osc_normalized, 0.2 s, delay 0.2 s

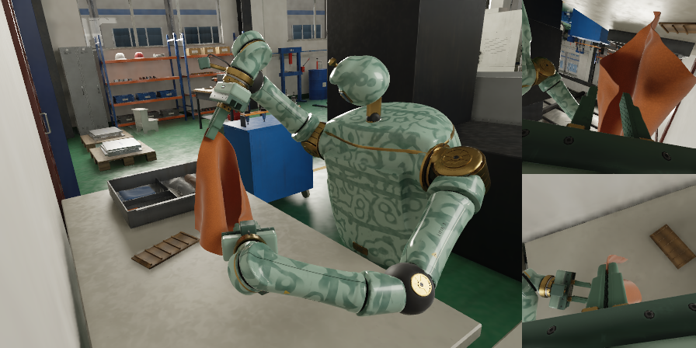R 563 -92 410, 57 -5 -82, -8 -100 0, 2. L 538 -5 193, -42 -90 -13, 90 -43 0, 32. Base. Camera 868 639 570, -48 -82 -32, -85 53 -7

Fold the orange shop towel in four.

[0.000, 0.000, 0.000, 0.000, 0.000, 0.000, 1.00, -0.020, -0.089, -0.005, 0.000, 0.000, 0.000, 0.42, 0.000, 0.000, 0.000]
